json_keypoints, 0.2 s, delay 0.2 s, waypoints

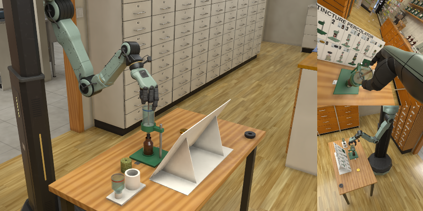R 281 -522 272, 0 0 -100, 2 -100 0, 41, tips 19 15 149, 19 98 150, 8 52 89, -13 48 80. Base. Camera -514 -1782 884, 52 77 -38, 83 -55 2
{"arm": {"points": [280.6, -521.6, 392.4, 280.2, -491.1, 272.4, 281.3, -552.3, 272.4], "thumb": [19.4, 14.8, 148.6], "index": [19.2, 97.6, 150.3], "middle": [8.1, 52.5, 89.5], "ring": [-13.4, 48.4, 79.5]}, "base": [0.0, 0.0, 0.000]}

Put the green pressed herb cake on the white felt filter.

{"arm": {"points": [279.7, -521.1, 412.5, 279.3, -490.7, 292.4, 280.0, -551.6, 292.5], "thumb": [19.4, 14.9, 148.6], "index": [19.2, 97.2, 150.3], "middle": [8.2, 52.5, 89.6], "ring": [-13.4, 48.2, 78.9]}, "base": [0.0, 0.0, 0.001]}
